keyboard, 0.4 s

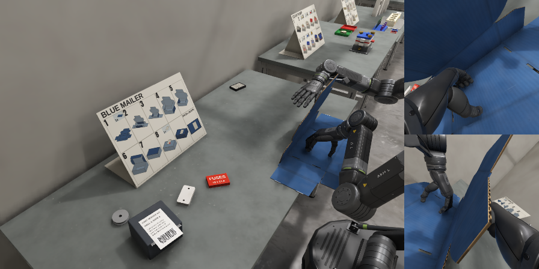R 470 660 1070, -28 91 -32, -58 -42 -70, 30, tips 56 104 74, 27 144 97, 4 153 102, -18 145 97, -40 123 85. L 500 752 903, 0 100 1, 80 0 -60, 64, tips 15 -7 125, 21 -87 125, 4 -86 125, -12 -88 122, -27 -88 110. Base. Camera 1550, 0 60 80, 100 -1 0

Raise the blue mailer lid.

R> d21 f6 s15 L> z8 thumb 0 0 -1 index 0 -1 0 middle 0 -1 0
